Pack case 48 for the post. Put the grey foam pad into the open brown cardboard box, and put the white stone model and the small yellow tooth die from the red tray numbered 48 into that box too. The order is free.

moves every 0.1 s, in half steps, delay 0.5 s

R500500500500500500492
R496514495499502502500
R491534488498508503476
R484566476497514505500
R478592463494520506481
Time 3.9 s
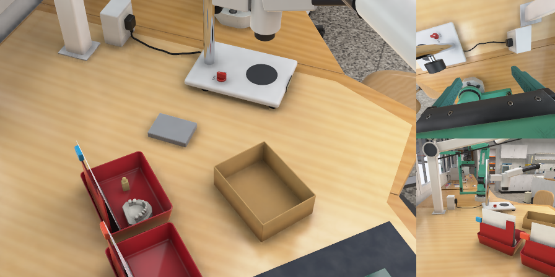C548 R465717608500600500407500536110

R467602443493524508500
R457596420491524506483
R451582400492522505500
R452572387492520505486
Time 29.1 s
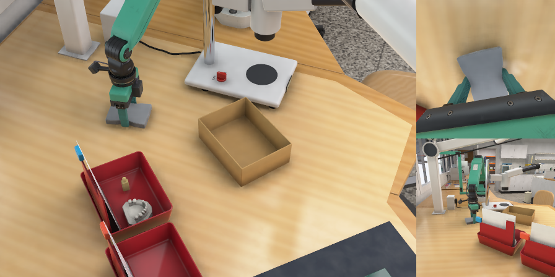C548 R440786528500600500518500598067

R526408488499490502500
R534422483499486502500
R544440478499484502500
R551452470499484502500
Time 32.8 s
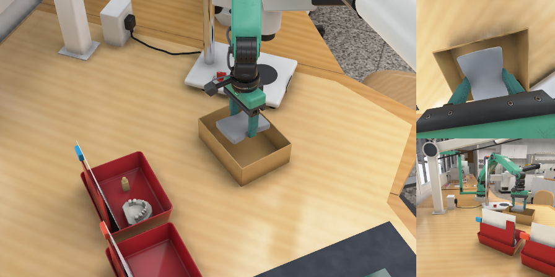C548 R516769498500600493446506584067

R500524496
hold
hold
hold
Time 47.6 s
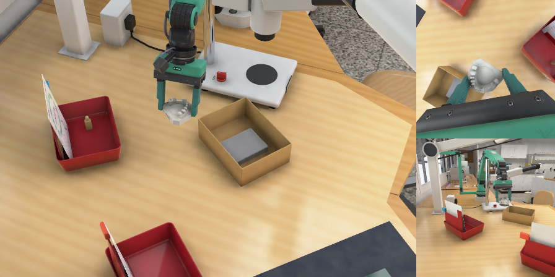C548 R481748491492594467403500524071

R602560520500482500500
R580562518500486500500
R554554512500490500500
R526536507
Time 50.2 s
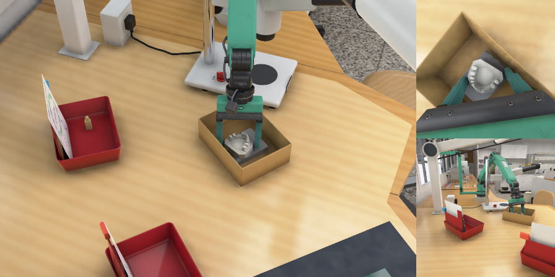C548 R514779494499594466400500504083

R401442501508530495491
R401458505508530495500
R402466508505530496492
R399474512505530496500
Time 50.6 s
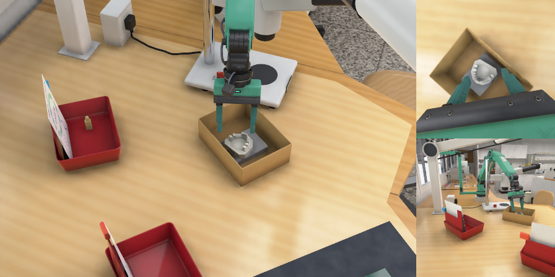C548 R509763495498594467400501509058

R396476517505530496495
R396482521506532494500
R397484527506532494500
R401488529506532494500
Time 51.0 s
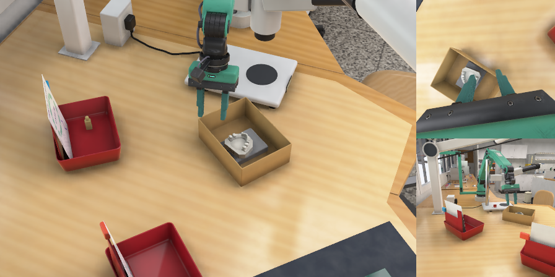C548 R493754496495596471404503526037

R404492531505530496500
R409494534505528496500
R414496534505528496500
R419496537505526496500
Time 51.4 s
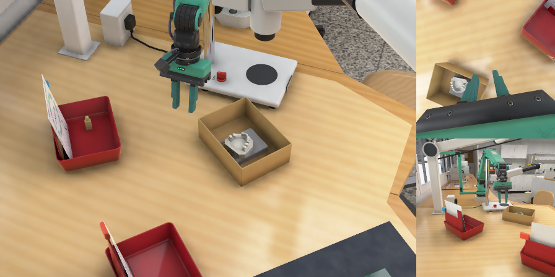C548 R476750498493597475410504544032

R422496537505526496500
R424496536505526496500
R425498534505526496500
R426502533505524496500
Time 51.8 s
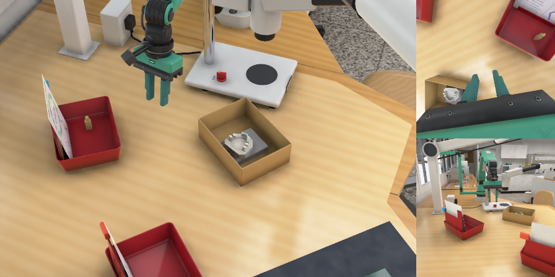C548 R460748504492598480419505559032

R424506529505524496500
R418512523505526496500
R413522515506530494500
R406544508507534492500
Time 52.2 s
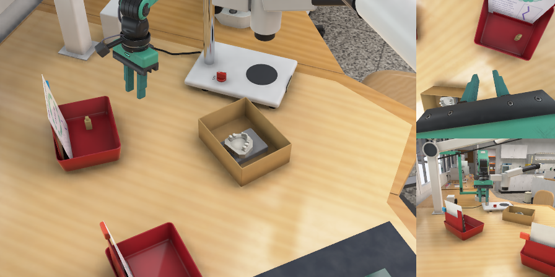C548 R447747510491598484429505571032

R402566504507534492500
R415588502507530492500
R432598501505524496500
R458590500502516497500
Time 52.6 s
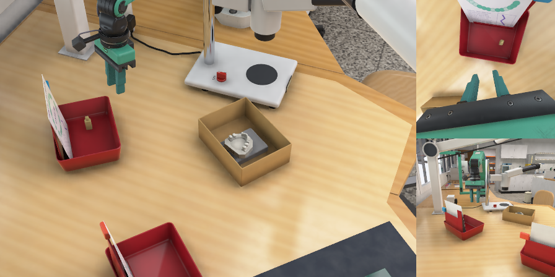C548 R434749514492599488441505580032

R475570499501510498500
R488542500
hold
hold
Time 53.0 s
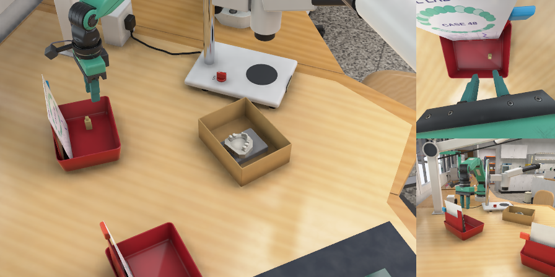C548 R419760515495600493457504590032

hold
hold
R500512500500508500500
R500526500498518499500
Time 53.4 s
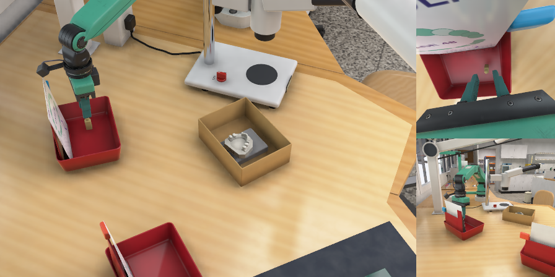C548 R415771515496600495463503593032

R502538501
R500540500500510500500
R500540500
R500536500
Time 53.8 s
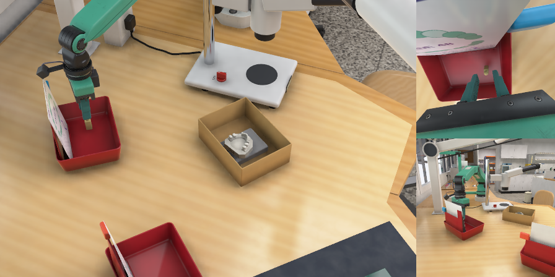C548 R414772515496600495464503593032

R500526500
hold
hold
R500500500500500500476
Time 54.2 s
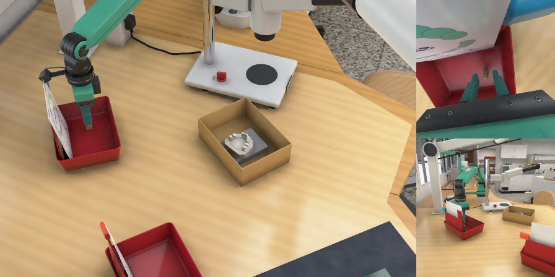C548 R415778515496600495471504596032

hold
hold
hold
hold
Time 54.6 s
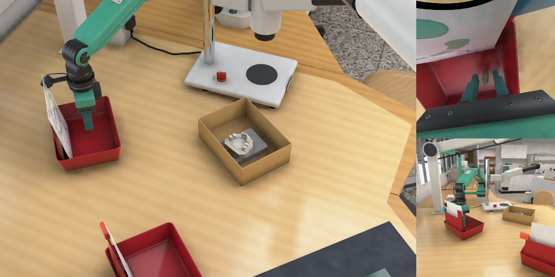C548 R415781515496600495471504596032

hold
hold
hold
R502478501
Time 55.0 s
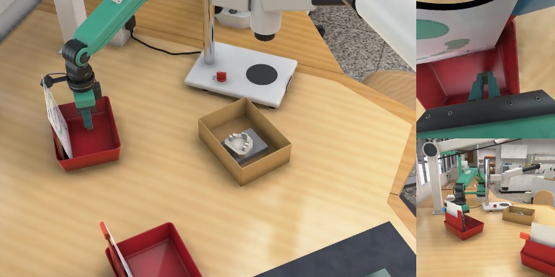C548 R415781515496600495471504596010

R504454505
R510418506
R521398508500498500500
R543384510500494500500
R567386513500492500500
R588402513500488500500
R598422512500486500500
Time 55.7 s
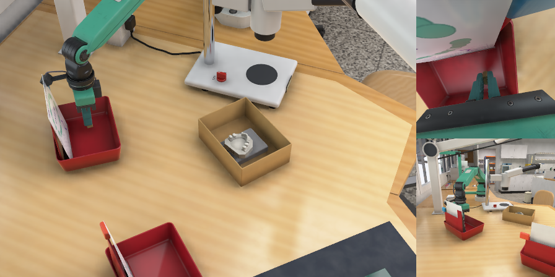C548 R415777516496600495471504596010

R598446508501486498500
R592464502501486498500
R586480494501486498500
R580492488500486500500
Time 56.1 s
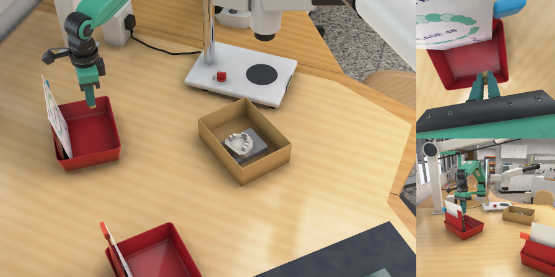C548 R423758517496600494468504595010

R580500481500484500500
R579504478500484500500
R580506476500484500500
R583508475500484500500
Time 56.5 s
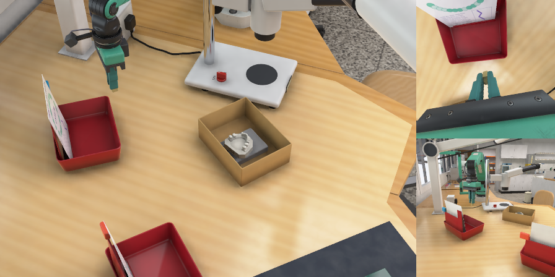C548 R439749518496600494460504592010

R586510477500482500500
R591510478500482500500
R595512483500480500500
R598514485500480500500
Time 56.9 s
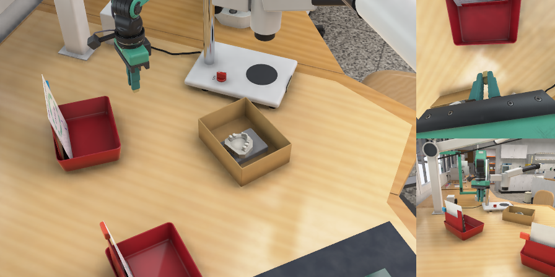C548 R452749515497600494452504587010

R602518490500480500500
R607520493500478500500
R610524496500478500500
R609530501500478500500
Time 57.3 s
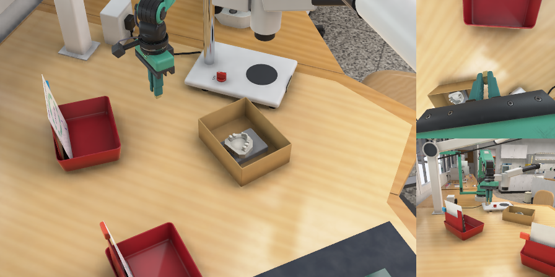C548 R467750511497600493443504582010

R608536507500478500500
R601542510500480500500
R581546509502484501500
R557546506502488501500
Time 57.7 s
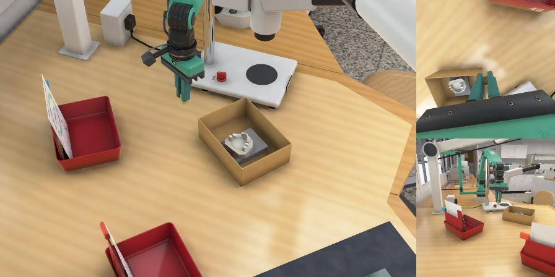C548 R484754510498600493433504574010

R531532503
hold
R504504500
R502502501500500500500
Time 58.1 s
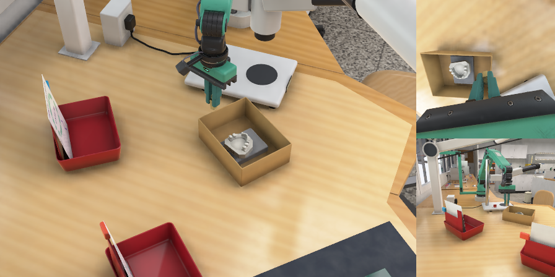C548 R502760510499600493425504566010

hold
R500500500
R499508497
R500522496
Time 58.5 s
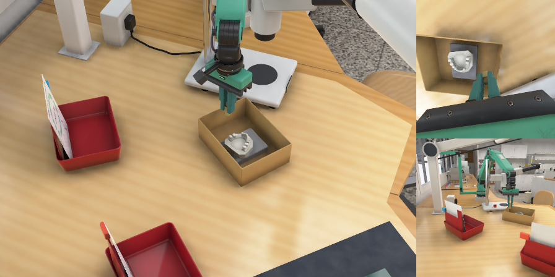C548 R507765511499600493422504563010

R500542493
R498556492
R498562492
R498556492
